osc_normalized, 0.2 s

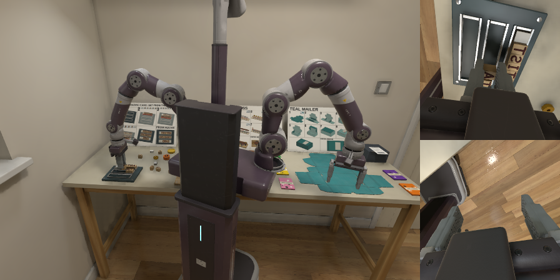R 140 -476 147, 0 0 -100, 0 -100 0, 94. L -66 550 61, 0 0 -100, 92 38 0, 21. Base. Camera -788 -321 674, 82 40 -41, 44 -90 1

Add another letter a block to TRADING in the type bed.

[0.000, 0.000, 0.000, 0.000, 0.000, 0.000, -1.00, 0.002, 0.001, -0.067, 0.000, 0.000, 0.000, 0.65, 0.000, 0.000, 0.000]
